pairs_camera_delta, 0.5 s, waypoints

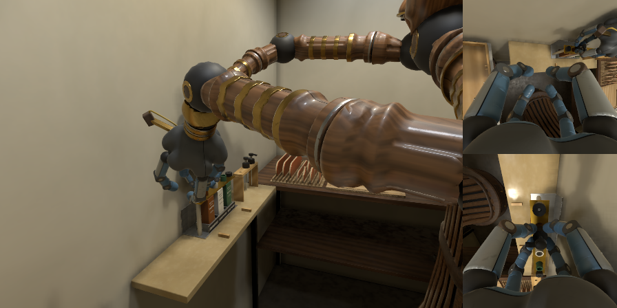R -93 101 1081, 2 96 28, -36 -25 90, 26, tips 0 -22 178, 23 0 179, 0 24 178, -23 0 178. L -100 66 734, -22 62 75, -35 -77 53, 43, tips 0 31 179, 31 0 179, 0 -31 179, -31 0 179. Base. Camera 552, -4 -96 -27

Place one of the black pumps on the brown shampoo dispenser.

R: position x=+2 y=+2 z=+0 rotation rx=+0.3 ry=+0.4 rz=+0.5 grip=-15 thumb thumb_x=+0 thumb_y=+10 thumb_z=-5 index index_x=-13 index_y=+0 index_z=-6 middle middle_x=+0 middle_y=-14 middle_z=-7 ring ring_x=+12 ring_y=-1 ring_z=-5 | L: position x=+0 y=+0 z=+0 grip=+1 thumb thumb_x=+0 thumb_y=+0 thumb_z=+0 index index_x=+0 index_y=+0 index_z=+0 middle middle_x=+0 middle_y=+0 middle_z=+0 ring ring_x=+0 ring_y=+0 ring_z=+0
